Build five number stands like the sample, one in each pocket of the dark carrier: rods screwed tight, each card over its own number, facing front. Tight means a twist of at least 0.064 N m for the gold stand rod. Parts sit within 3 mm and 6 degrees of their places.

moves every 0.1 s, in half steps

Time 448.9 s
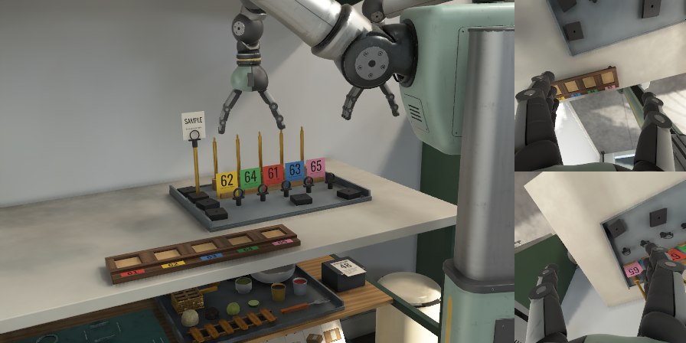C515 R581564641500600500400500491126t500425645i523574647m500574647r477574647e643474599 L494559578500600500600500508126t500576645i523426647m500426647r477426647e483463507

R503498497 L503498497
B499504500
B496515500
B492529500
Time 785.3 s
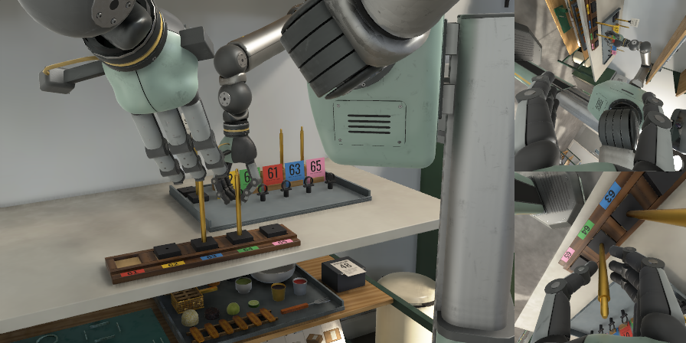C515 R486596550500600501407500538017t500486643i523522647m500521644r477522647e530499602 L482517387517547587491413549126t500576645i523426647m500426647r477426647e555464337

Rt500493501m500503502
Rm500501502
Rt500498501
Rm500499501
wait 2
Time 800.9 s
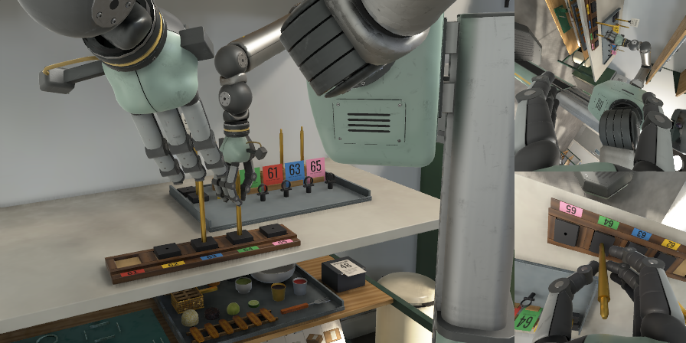C515 R486596551499600500429500429007t500490644i523522647m500515645r477522647e531498602 L482517387517547587491413549126t500576645i523426647m500426647r477426647e555463337

R502496499500534500500e494494496
R502498499500540500500
R502498499500534500500
R503498501500522500500
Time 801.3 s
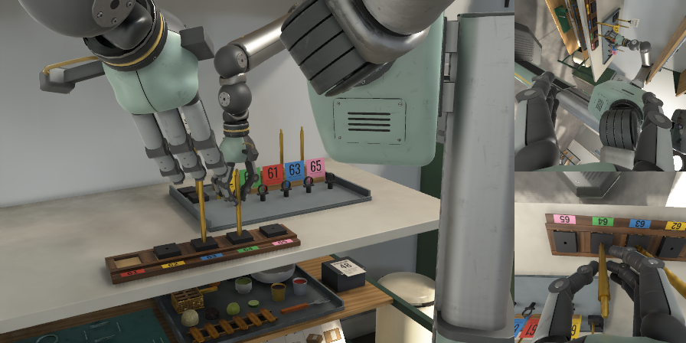C515 R486596551500600500414500450007t500491644i523522647m500515645r477522647e531497602 L482517387517547587491413549126t500576645i523426647m500426647r477426647e555463337

R503498501500512500500
hold
hold
Rt500490500m500506500
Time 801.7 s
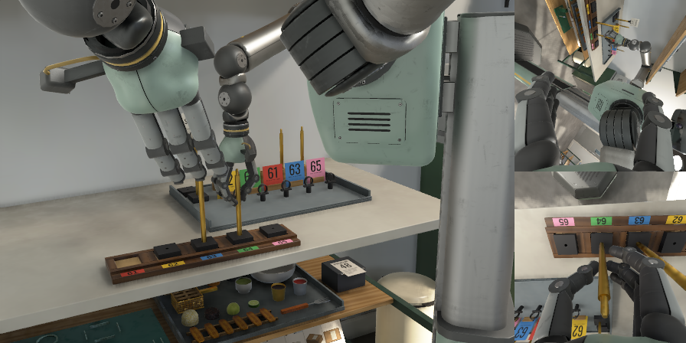C515 R486596551500600500411500454007t500491644i523522647m500515645r477522647e531498602 L482517387517547587491413549126t500576645i523426647m500426647r477426647e555463337

Rt500493499m500505499
Rt500494498
Rt500493500m500507500
Rt500495501m500504502
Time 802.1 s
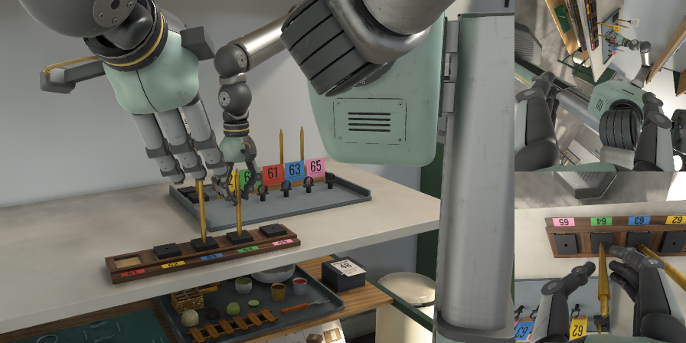C515 R486596551500600500411500454022t500483643i523522647m500522644r477522647e531497602 L482517387517547587491413549126t500576645i523426647m500426647r477426647e555463337

Rt500497502
hold
Rm500499501
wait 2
R500498504t500496500m500499500
R499498512t500492500i500503500m500503500r500503500
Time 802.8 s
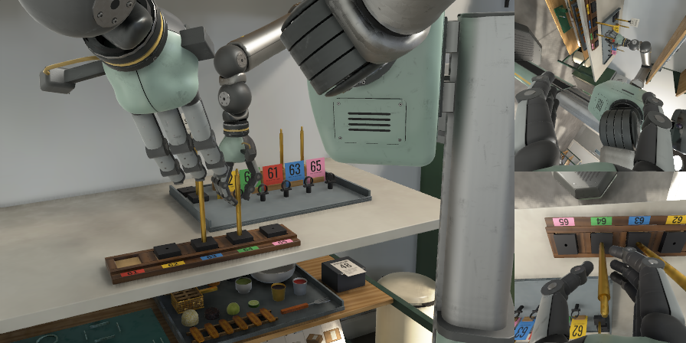C515 R486596552500600500411500454025t500480645i523522647m500523646r477522647e531497602 L482517387517547587491413549126t500576645i523426647m500426647r477426647e555463337

R494498522500502500500t500489500i500507500m500506500r500507500
R488498532t500488500i500510500m500509500r500510500
R484498542500502500500t500491500m500508500
R482498554i500505500
